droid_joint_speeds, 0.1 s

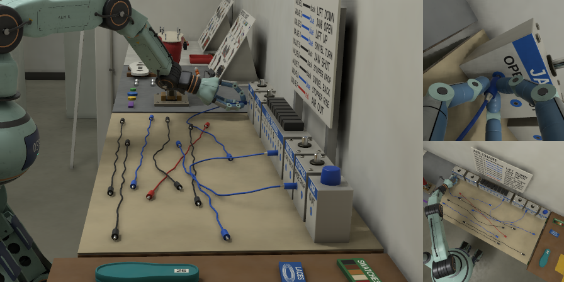R joints -46 76 55 68 -48 15, 648 472 831, 94 1 -35, 18 -87 47, 9, tips 0 -14 146, 10 6 145, -10 6 145. Torso joints 280. Base. Camera 401 -1763 1344, 7 96 -28, 100 -6 2

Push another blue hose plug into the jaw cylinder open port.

[0.01, 0.03, -0.04, 0.00, 0.02, -0.02, 1.00, 0.000, 0.000, 0.000, 0.000, 0.000, 0.000, 0.000, 0.000, 0.000, 0.000, 0.000, 0.000, 0.00]
